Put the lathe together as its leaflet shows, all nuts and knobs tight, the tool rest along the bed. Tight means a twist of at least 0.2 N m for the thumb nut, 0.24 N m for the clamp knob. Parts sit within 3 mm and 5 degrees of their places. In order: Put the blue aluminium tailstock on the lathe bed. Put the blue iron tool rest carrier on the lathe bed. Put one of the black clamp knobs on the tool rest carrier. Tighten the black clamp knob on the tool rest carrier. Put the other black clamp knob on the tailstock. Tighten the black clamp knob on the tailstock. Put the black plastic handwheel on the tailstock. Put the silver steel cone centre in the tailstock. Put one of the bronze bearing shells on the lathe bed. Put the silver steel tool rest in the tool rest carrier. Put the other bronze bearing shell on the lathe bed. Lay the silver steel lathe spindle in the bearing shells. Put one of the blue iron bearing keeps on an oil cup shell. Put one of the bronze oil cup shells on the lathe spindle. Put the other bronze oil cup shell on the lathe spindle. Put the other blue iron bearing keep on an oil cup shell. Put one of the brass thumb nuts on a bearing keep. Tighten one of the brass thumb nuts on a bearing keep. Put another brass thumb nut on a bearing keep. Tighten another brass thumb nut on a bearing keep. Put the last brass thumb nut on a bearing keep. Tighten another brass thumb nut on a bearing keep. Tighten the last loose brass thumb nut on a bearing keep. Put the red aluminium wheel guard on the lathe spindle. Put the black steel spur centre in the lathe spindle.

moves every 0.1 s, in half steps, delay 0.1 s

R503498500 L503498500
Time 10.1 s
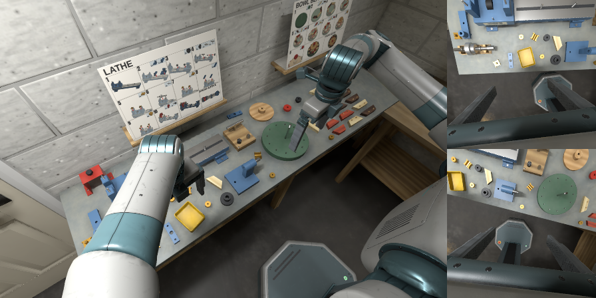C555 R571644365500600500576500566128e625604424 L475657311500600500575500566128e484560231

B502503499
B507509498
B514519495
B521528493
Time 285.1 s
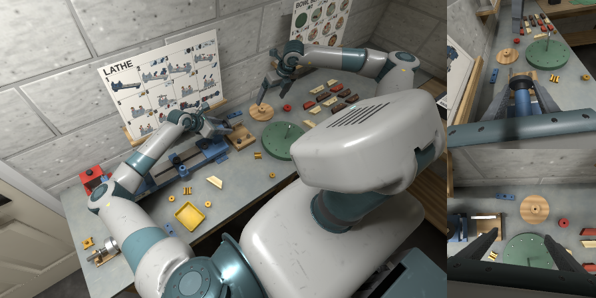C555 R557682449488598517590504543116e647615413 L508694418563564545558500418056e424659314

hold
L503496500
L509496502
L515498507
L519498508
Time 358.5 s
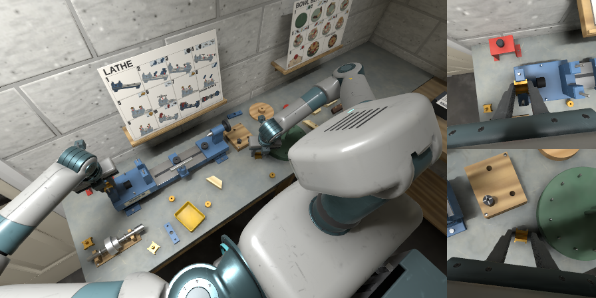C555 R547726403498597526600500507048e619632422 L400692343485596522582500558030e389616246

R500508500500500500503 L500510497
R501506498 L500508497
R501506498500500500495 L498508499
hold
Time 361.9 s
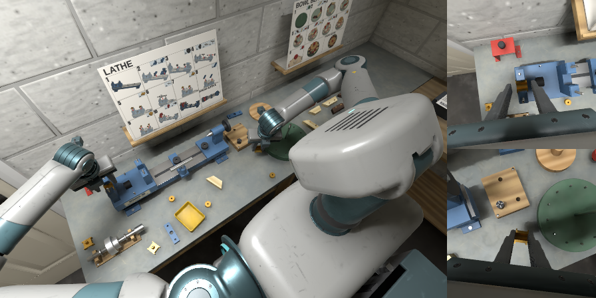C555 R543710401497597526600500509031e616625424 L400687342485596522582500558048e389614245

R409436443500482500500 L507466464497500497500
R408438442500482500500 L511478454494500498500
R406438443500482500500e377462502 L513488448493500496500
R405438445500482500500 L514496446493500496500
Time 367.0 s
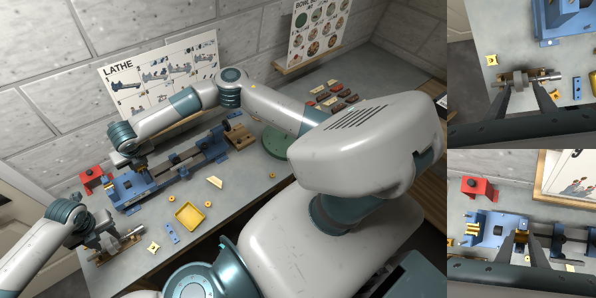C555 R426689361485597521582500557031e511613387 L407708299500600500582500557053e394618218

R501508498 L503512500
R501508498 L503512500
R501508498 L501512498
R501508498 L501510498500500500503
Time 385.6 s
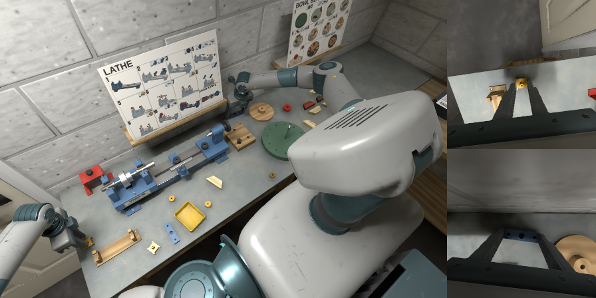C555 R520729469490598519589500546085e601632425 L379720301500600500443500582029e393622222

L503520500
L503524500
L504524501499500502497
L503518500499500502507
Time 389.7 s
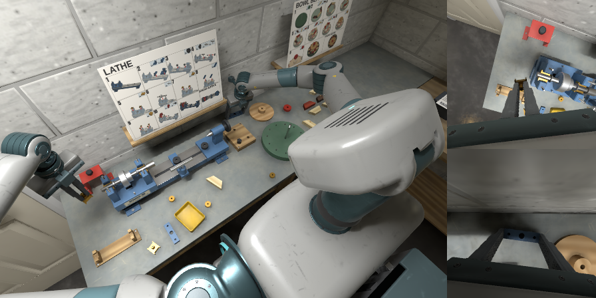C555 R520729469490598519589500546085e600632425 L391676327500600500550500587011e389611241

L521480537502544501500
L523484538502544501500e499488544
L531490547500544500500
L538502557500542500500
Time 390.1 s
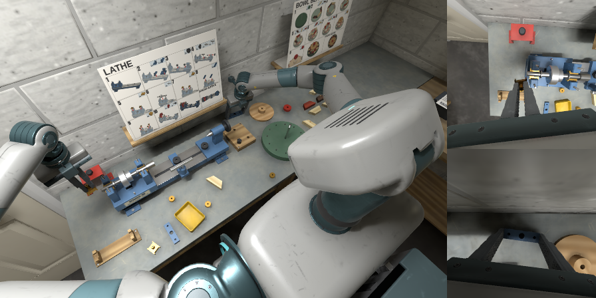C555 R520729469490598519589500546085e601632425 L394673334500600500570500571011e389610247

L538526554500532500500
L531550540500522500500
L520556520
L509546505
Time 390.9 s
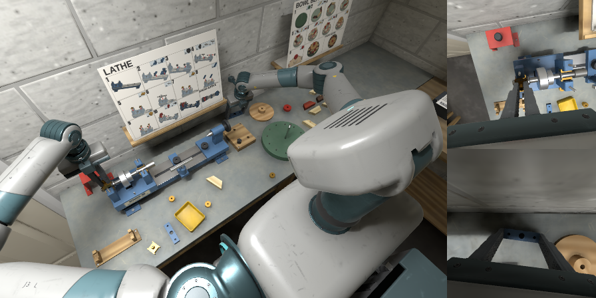C555 R520729469490598519589500546085e601632425 L400683342500600500582500557011e389613257

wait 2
L501498498
L501500498
L503502500
L503506500501500498500
L503506500
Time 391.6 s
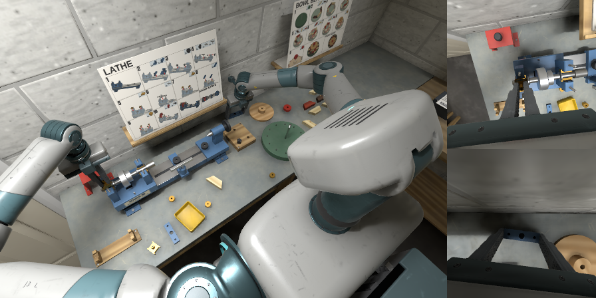C555 R520729469490598519589500546085e601632425 L400684343500600500582500557011e389614258

L500508500
L500506500
L501508498
L503508500
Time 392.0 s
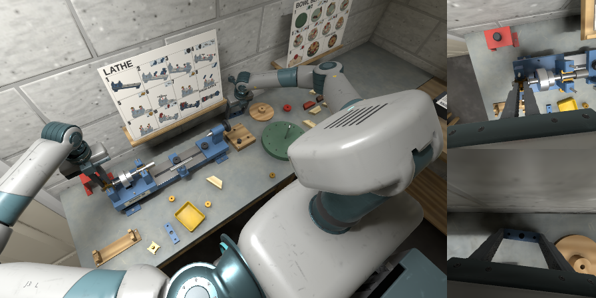C555 R520729469490598519589500546085e601632425 L400685343501600501582499557011e389614257

R501498498 L501498498
hold
hold
hold
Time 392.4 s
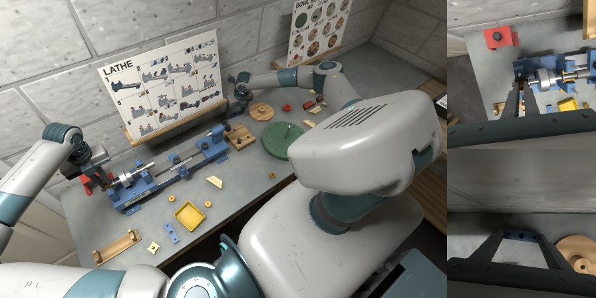C555 R520729469490598519589500546085e601632425 L400686343501600500582499557011e389615258

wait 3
L503498500
L503502500502500501500
L503504500
L503506500
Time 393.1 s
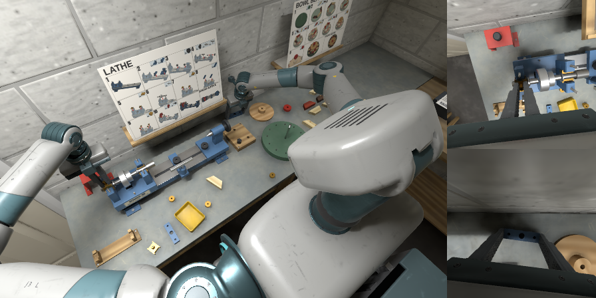C555 R520729469490598519589500546085e601632425 L400686343501600500582499557011e389615258

L503506500
L503508500
L503508500
L503508500
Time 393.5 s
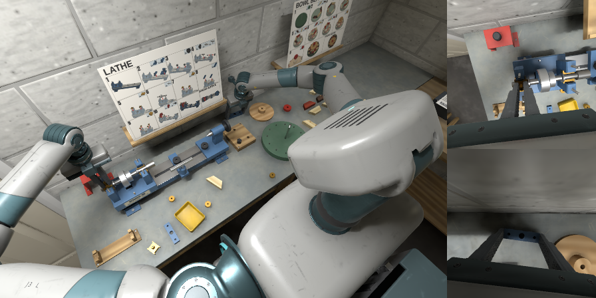C555 R520729469490598519589500546085e601632425 L400687343501600501582499557011e389615257

L503506500
hold
hold
hold
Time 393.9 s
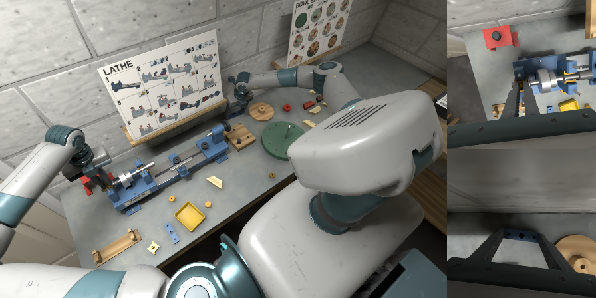C555 R520729469490598519589500546085e601632425 L400688343500600501582499557011e389616257

L503498500500500500514
L503498500500500500511
hold
hold
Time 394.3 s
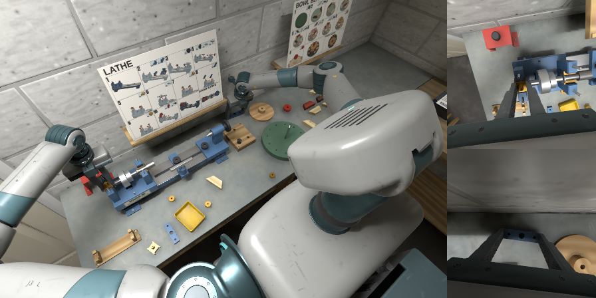C555 R520729469490598519589500546085e601632425 L400688343500600501582499557022e389616258

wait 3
L503494497
L501478496500500500504
L504458493500498500503
L517440477500494500500
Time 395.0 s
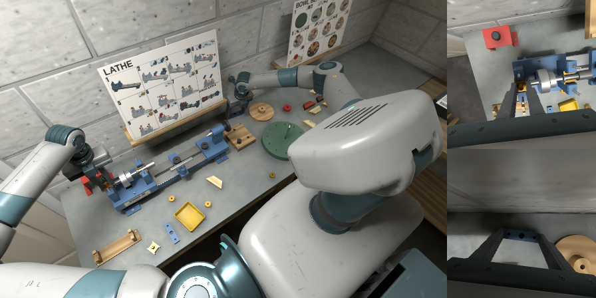C555 R520729469490598519589500546085e601632425 L400688343501600501582499557025e389616258

L534436458500488500500
L555452436500482500500
L568480418500476500500
L577512413500474500504e501502443
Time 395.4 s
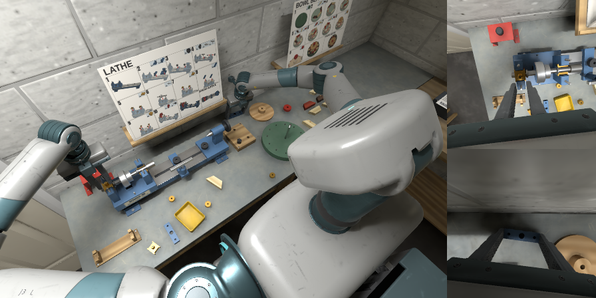C555 R520729469490598519589500546085e601632425 L404679338500600501579499561025e389612253

L580536413498474499500
L576560420498476499500
L571576424498478499500
L567584428498480499500
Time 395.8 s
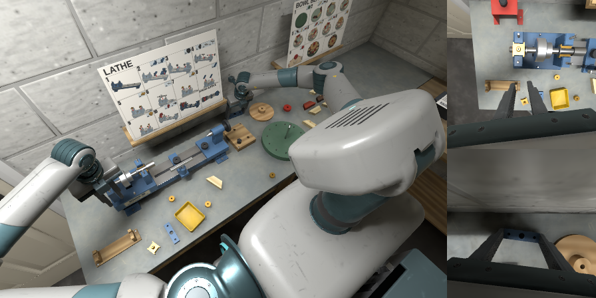C555 R521729469490598519589500546085e601632425 L417683324500600501569500572029e389613243

L566586433498480499500
L564586434498480499503
L563588436500482500500
L566586433501484498496
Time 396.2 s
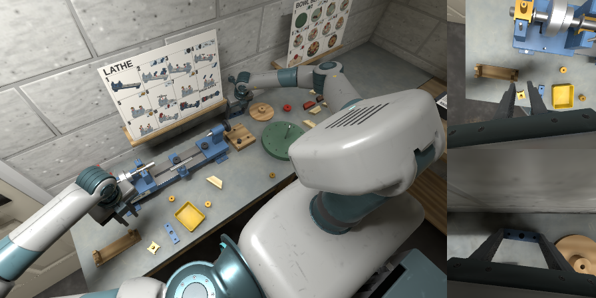C555 R520729469490598519589500546085e600632425 L427697313500600500560500580032e390620237

L566582433501486498500e507536480
L561574439501488498500
L550568451500492500500
L533556468
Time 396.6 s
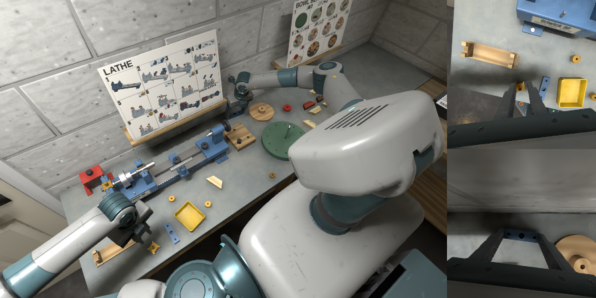C555 R520729469490598519589500546085e601633425 L438711302500600501553499585028e391626233

L517546483
L505528494
hold
hold
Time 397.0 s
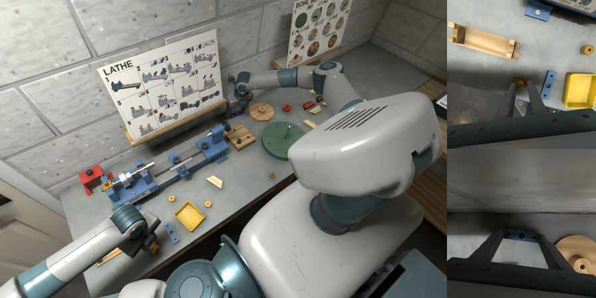C555 R520729469490598519589500546085e601633425 L442720298500600500552500586028e392631233

hold
hold
L501502498500500500503
L501506496500500500497
L501512496
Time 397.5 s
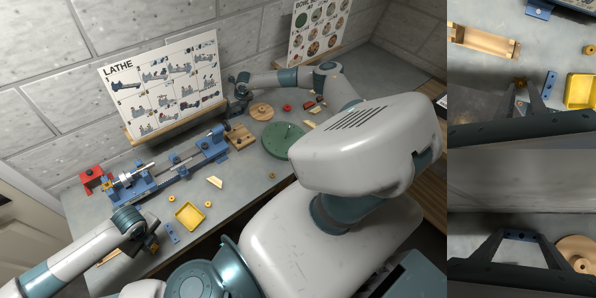C555 R520729469490598519589500546085e601633425 L441720298500600500552500586031e392631233

L501518496498502499500
L500522497
L500522497500502500497
L500516497500502500507
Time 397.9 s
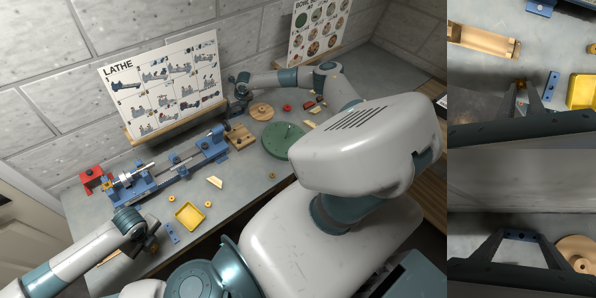C555 R520729469490598519589500546085e601633425 L441724298500600500552500585022e392632233

L500510497
hold
L501502498
hold
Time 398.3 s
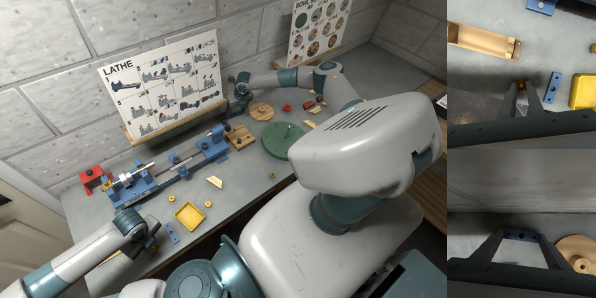C555 R520729469490598519589500546085e601633425 L441726298500600500553500585022e392633233

hold
hold
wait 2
L501498498500500500478
hold
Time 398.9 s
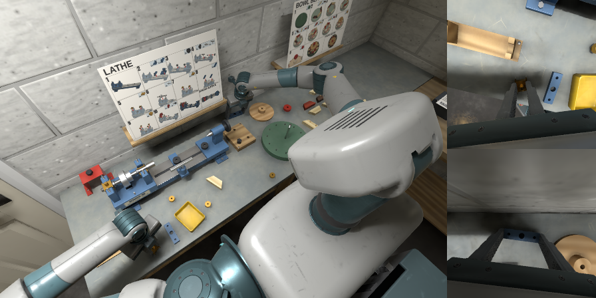C555 R520729469490598519589500546085e601633425 L441726298500600500553500585019e392633233

hold
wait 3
L501478498
L500454500
L495424512500504500500
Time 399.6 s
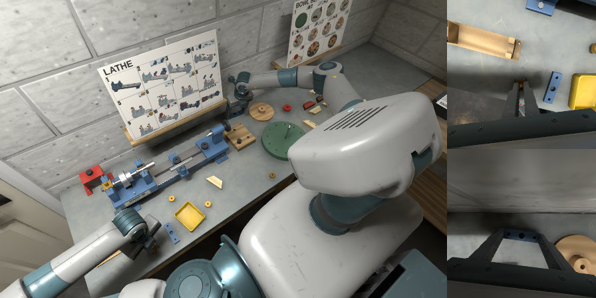C555 R520729469490598519589500546085e601633425 L441724298501600500553500585011e392633233

L491404529500506500500
L487400555500512500500e486454541
L486404575500516500500
L482410585500518500500
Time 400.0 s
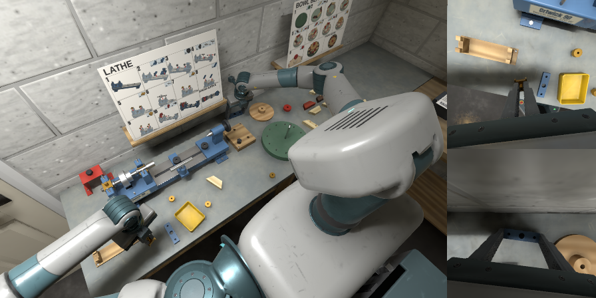C555 R520729469490598519589500546085e601633425 L439710303501600500556500583011e391627234

L483414591500520500500
L483416591500520500500
L488416590502520501500
L491416590502520501500
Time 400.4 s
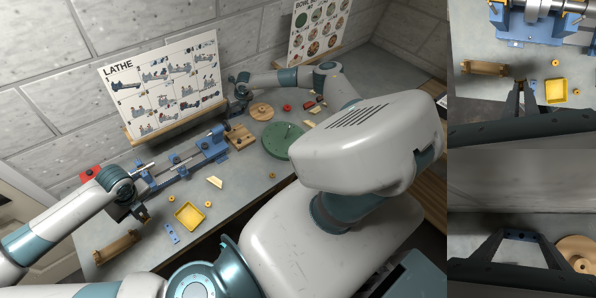C555 R520729469490598519589500546085e600632425 L436696318501600499565500576011e389621246

L493414591502520501500
L493416591500520500500e504454588
L494418593500520500500
L490424597500520500500
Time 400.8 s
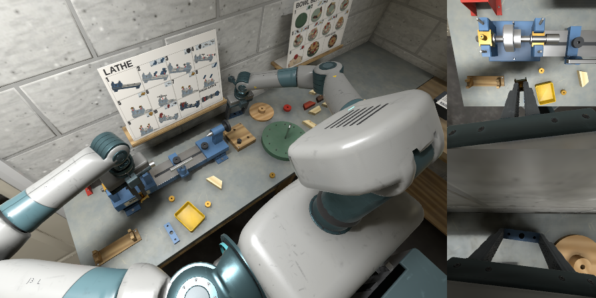C555 R520729469490598519589500546085e601632425 L434682333501600500574500568011e389615260

L484436602502520501500
L470460609502518501500
L463486608502514501500
L465522586502510501500
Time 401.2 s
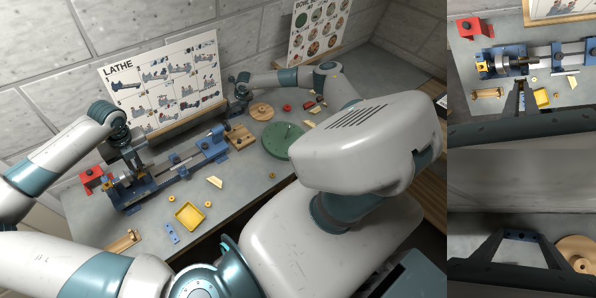C555 R521729469490598519589500546085e601632425 L431673351501600499581500559011e391609274

L476550559
L487558528
L494550510502502501500
L497530500
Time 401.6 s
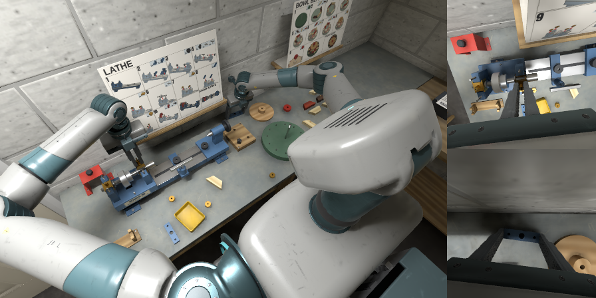C555 R521729469490598519589500546085e601632425 L427680361501600499582500557011e393612282

hold
hold
hold
hold
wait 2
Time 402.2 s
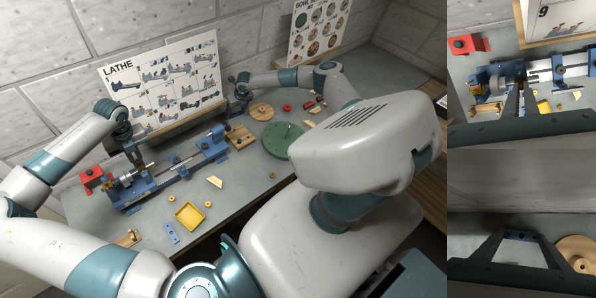C555 R521729469490598519589500546085e601632425 L427683361500600499583500556011e394614283

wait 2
L500498497
L500500497
L500504497
L501508498
L501510498e502498507
L503508497
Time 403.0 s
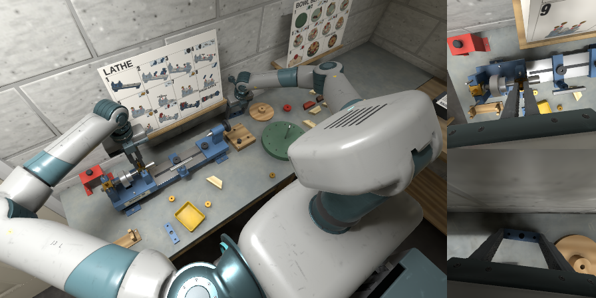C555 R521729469490598519589500546085e601632425 L427684361500600499583500556011e393615282

L501506496
L501506496
L500508497
L500512497
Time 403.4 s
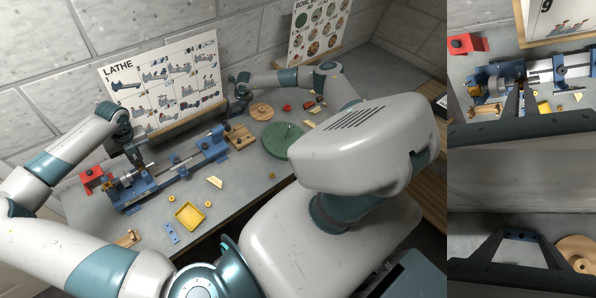C555 R521729469490598519589500546085e601633425 L427685361501600500583500556011e393614282

L501514496
L501510496
L501508496
L501506496
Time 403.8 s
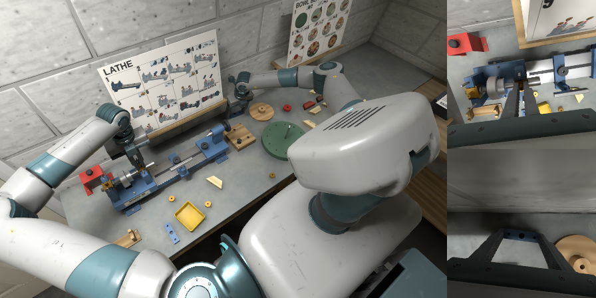C555 R521729469490598519589500546085e601633425 L427687361501600500583500556011e393616282

hold
hold
hold
L501500496499500502515
L500500497499500502511
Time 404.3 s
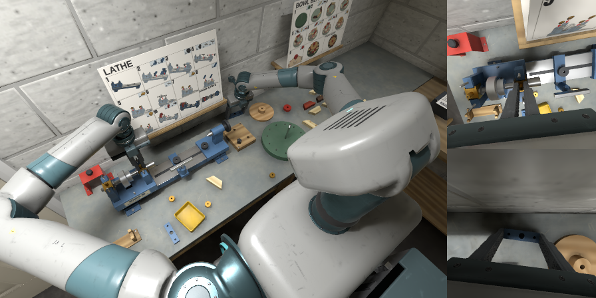C555 R521729469490598519589500546085e601633425 L427688361500600500583500556011e393616282

L500500497
hold
hold
hold
R502478494 L501486498
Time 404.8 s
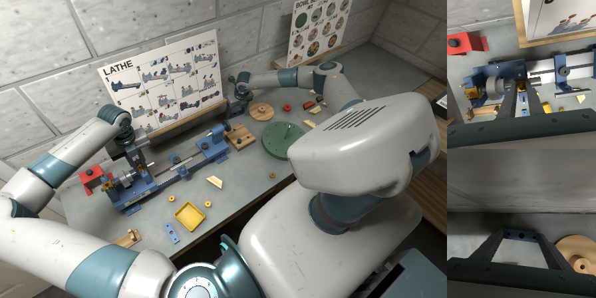C555 R521729469490598519589500546085e601633425 L427689361500600499583501556022e394616283

R506456490 L501472498501500498505
R514424478500502500500 L504454498
R521404463500506500500 L507446495
R529394448500512500500 L517446486
